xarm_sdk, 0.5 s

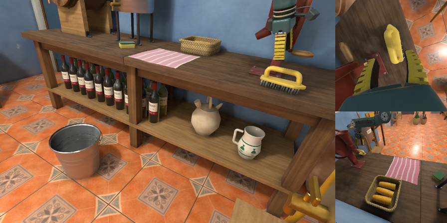R 278 38 839, 29 26 -92, -13 -94 -31, 67. Base. Camera 254 -789 980, -41 75 -51, 86 51 7
arm.set_servo_cartesian([277.6, 38.4, 839.2, -161.6, -14.1, -12.5])
arm.set_gripper_position(614)
base.move(0.0, 0.0, 0.0)

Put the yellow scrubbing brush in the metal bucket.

arm.set_servo_cartesian([282.0, 37.6, 840.7, -161.6, -14.3, -12.6])
arm.set_gripper_position(609)
